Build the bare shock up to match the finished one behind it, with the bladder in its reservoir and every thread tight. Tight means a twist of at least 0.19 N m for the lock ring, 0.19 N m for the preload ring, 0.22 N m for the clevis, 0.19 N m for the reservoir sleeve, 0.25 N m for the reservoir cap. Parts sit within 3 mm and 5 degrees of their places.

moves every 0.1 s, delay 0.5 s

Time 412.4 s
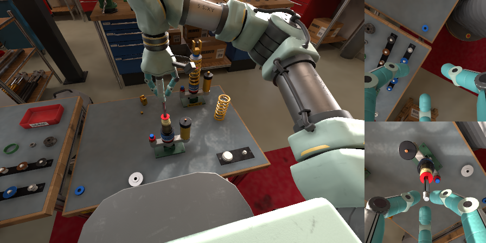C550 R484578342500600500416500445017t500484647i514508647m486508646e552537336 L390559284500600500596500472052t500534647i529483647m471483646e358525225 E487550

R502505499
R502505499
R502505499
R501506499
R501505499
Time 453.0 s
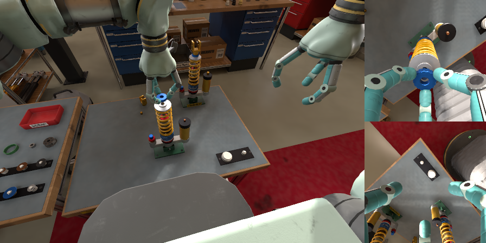C550 R572560326500600500416499445073t500456646i539522646m462522646e625532294 L483579341500600500600500505029t500522646i520488646m480489646e423522305 E487550

L500505499
L499503499
hold
L498502498
hold
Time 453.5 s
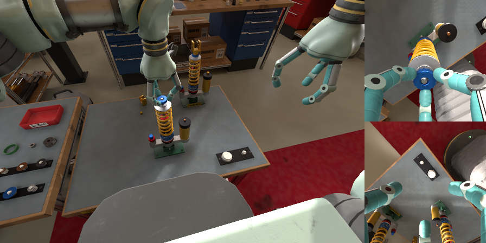C550 R572560327500600500416499445073t500456646i539522646m462522646e625532294 L483581341500600500600500505029t500522646i520488646m480489646e422523305 E487550

L499502497
L500502498
L501501498
L502502499
L501502499
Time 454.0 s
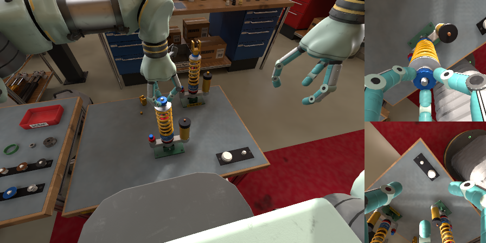C550 R572560326500600500416499445073t500456646i539522646m462522646e625532294 L483582341500600500600500505029t500522646i520488646m480489646e422524305 E487550

L500502499i490506495m510504496
L499502499
L498503499
L498503498
L499504498
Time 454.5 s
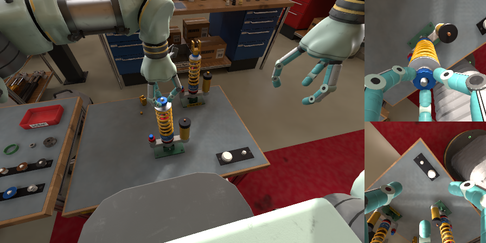C550 R572560327500600500416499445073t500456646i539522646m462522646e625532294 L484582341500600500600500505029t500521646i520488646m480488646e423524305 E487550

L499504499
L499505499
L499505499
L499505499
hold
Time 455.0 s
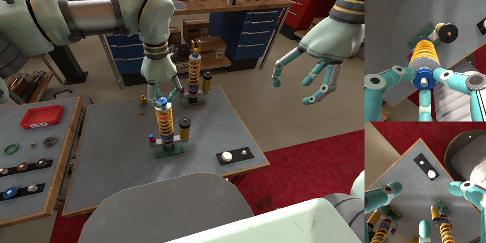C550 R572560327499600500416499445073t500456646i539522646m462522646e625532294 L483583341500600500600500505029t500521646i520488646m480488646e422524305 E487550

hold
Lt500496499i493504497m507503497
Lt500499499i497501499m503501499
Lt500501500i501500500m499500500
L499502499500499500500t500502500i502499500m498499500
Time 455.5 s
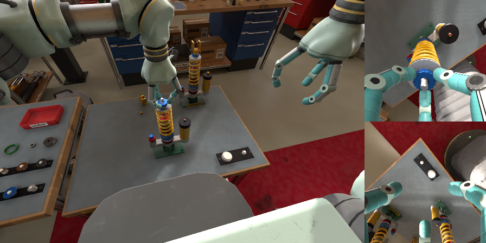C550 R572560327500600500416499445073t500456646i539522646m462522646e625532294 L483584341500600500600500505029t500521646i520488646m480488646e422525306 E487550

Lt500503500i503499500m497498500
Lt500504500i504498500m497498500
Lt500507500i505497500m495497500
hold
Lt500505500
Lt500502501i502499501
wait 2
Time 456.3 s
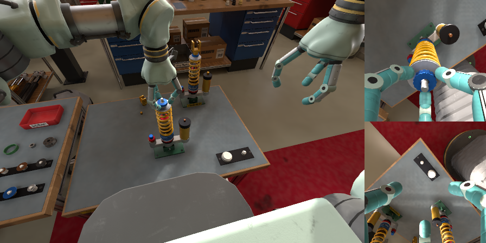C550 R572560327500600500416499445073t500456646i539522646m462522646e625532294 L483585341500600500600500506038t500526646i524487646m476486646e422525306 E487550

L499499498
L499492497
L499483497
L498476497
L496473496500499500500
L485475490500496500500
L473477483500493500500
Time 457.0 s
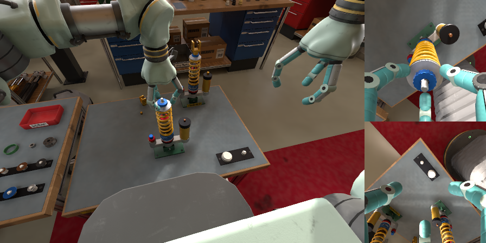C550 R572560326500600500416499445073t500456646i539522646m462522646e625532294 L483584341500600500600500506048t500532647i528484647m473484646e422525306 E487550

L459479474500490499500
L449480467500489499500
L442481462500488500500
L439483461500488500500
L439485461500488500500
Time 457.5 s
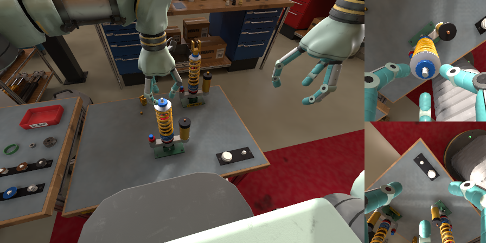C550 R572560326499600500416499445073t500456646i539522646m462522646e625532294 L481575340500600500600500508048t500532647i528484647m473484646e419519302 E487550

L439488461500488500500
L438489462499489500500
L435490462499490501500
L435491462499490501500
L436492461500490501500
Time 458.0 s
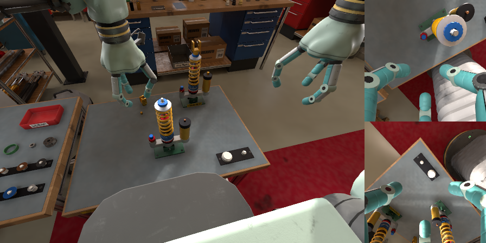C550 R572560327500600500416499445073t500456646i539522646m462522646e626532294 L462568328500600500597499523048t500532647i528484647m473484646e398515290 E487550

L438491460500491500500
L439491460500491500500
L438491461499492500500
L438493461499492500500
L438494461499492500500
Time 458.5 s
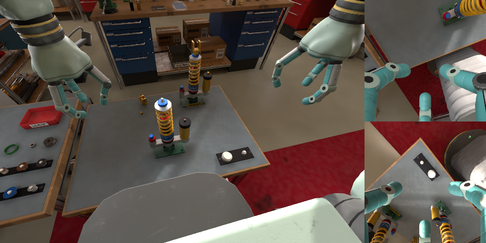C550 R572560327499600500416499445073t500456646i539522646m462522646e626532294 L437563314500600500593500537048t500531647i528484647m473484646e378514271 E487550

L438495461500493500500
L439496461500493501500
L443499462500494501500
L455503469
L469506478499497501500
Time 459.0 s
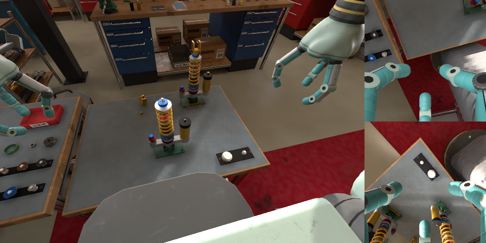C550 R572560327499600500416499445073t500456646i539522646m462522646e626532294 L414560300501600500588499547048t500531647i528484647m473484646e364518248 E487550

L483506488
hold
hold
L500501498500500500500
hold
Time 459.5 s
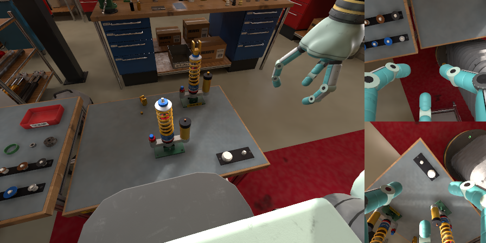C550 R572559327500600500416499445073t500456646i539522646m462522646e626532294 L393558287501600501584499554048t500531647i528484647m473484646e358524230 E487550

hold
hold
B500501495
B500502487
B499503476
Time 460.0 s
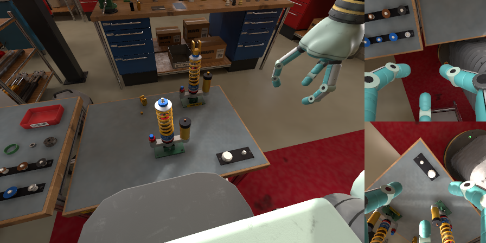C550 R572560327500600500416499445073t500456646i539522646m462522646e626532294 L389560284500600500583500555048t500531647i528484647m473484646e357527226 E487550

B499504467
B498506457
B498507448
B498508440
B499509433
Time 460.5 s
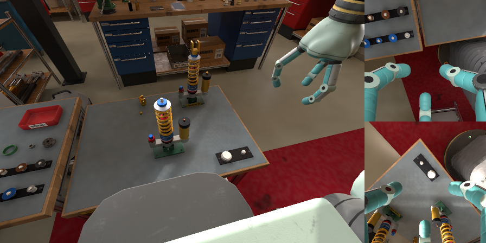C550 R572560327500600500416500445073t500456646i539522646m462522646e626532293 L389560284500600500583500555048t500531647i528484647m473484646e357527227 E487550

B498510426
B498511420
B498511416
B498512414
B497512412
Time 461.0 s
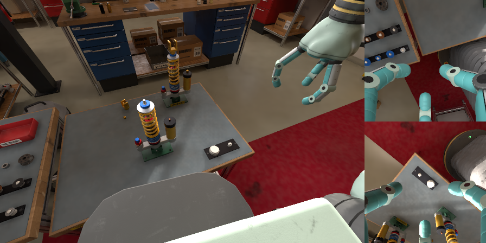C550 R572559327500600500416500445073t500456646i539522646m462522646e627532291 L389560284500600500583500555048t500531647i528484647m473484646e357527230 E487550

B497512411
B498512411
B498512413
B498512416
B498511420
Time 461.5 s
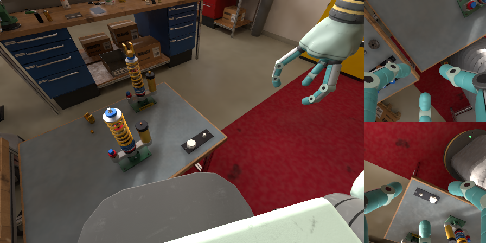C550 R572560327500600500416499445073t500456646i539522646m462522646e627532290 L389560284500600500583500555048t500531647i528484647m473484646e357527230 E487550

B498510425
B498509431
L501500499 B498508439
B499507447
B499506456
